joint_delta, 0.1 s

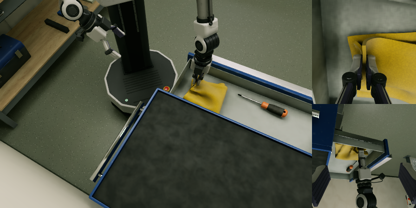R joints 156 -9 135 88 -40 -145, 440 -101 1081, 21 55 -81, -94 35 0, 96. L joints 124 -9 101 28 -21 -58, 564 174 897, 6 -9 -99, 63 78 -3, 5. Torso joints 700. Camera 1087 -117 1766, -47 9 -88, 28 96 -5

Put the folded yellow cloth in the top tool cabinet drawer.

R500500500500500500501 L497496497509500496495
